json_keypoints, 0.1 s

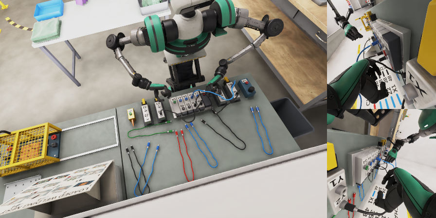R 339 -228 142, 86 24 -46, -27 96 0, 11, tips 18 29 106, 17 65 107, 7 43 74, -10 40 66, -21 39 59. L 386 78 101, 94 -6 -33, 5 100 -1, 11, tips 18 -28 106, 17 -65 108, 7 -43 74, -10 -40 66, -21 -39 60. Base. Camera 832 -292 992, -46 3 -89, 25 96 -9
{"right": {"points": [236.6, -256.3, 196.8, 343.4, -242.7, 141.7, 335.3, -213.2, 141.7], "thumb": [17.8, 28.9, 106.3], "index": [17.5, 65.4, 107.3], "middle": [6.5, 43.5, 74.1], "ring": [-9.9, 40.3, 65.9], "little": [-21.1, 38.7, 59.5]}, "left": {"points": [272.7, 84.8, 140.7, 386.8, 93.6, 101.2, 385.1, 62.6, 101.6], "thumb": [17.9, -28.3, 106.4], "index": [17.5, -65.4, 107.5], "middle": [6.6, -43.3, 74.3], "ring": [-10.0, -39.8, 66.2], "little": [-21.2, -38.7, 59.8]}, "base": [0.0, 0.0, 0.000]}

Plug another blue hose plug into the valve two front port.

{"right": {"points": [236.6, -256.5, 196.8, 343.4, -243.1, 141.7, 335.2, -213.3, 141.7], "thumb": [17.5, 28.1, 106.3], "index": [17.4, 65.5, 107.1], "middle": [6.5, 43.5, 73.8], "ring": [-9.9, 40.3, 65.4], "little": [-20.5, 38.8, 58.8]}, "left": {"points": [254.1, 89.2, 135.7, 370.2, 88.5, 101.9, 365.9, 57.4, 102.1], "index": [18.0, -65.8, 107.5], "middle": [6.6, -43.4, 74.4], "ring": [-10.0, -40.3, 65.9], "little": [-21.0, -38.8, 59.9]}, "base": [0.2, 0.0, 0.000]}
